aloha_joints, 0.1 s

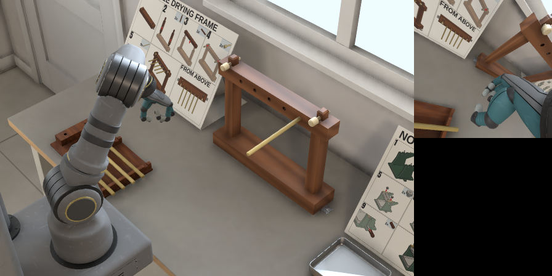R joints 16 30 59 111 124 -61 -83, 417 187 157, -26 6 -96, 85 -45 -26, 11, tips 14 23 90, 14 56 92, 5 37 62. Torso joints 551. Base. Camera -356 -891 1280, 49 56 -67, 74 -67 -2
[0.280, 0.516, 1.035, 1.935, 2.164, -1.066, -1.455, 0.14, 0.014, 0.023, 0.090, 0.014, 0.056, 0.092, 0.005, 0.037, 0.062, 0.551, 0.000, 0.000, 0.000]

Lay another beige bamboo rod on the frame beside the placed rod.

[0.209, 0.599, 1.026, 1.987, 2.074, -0.963, -1.466, 0.13, 0.014, 0.022, 0.091, 0.015, 0.055, 0.092, 0.005, 0.037, 0.062, 0.551, 0.000, 0.000, 0.000]
